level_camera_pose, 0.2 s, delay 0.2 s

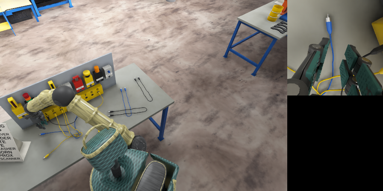R -788 1315 798, -3 100 1, 17 0 99, 30. Base. Camera 1433, 1 76 65, 100 -1 0
R303829450497600501517500599030 B500500500

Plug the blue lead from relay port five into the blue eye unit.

R300839446500600500481500598030
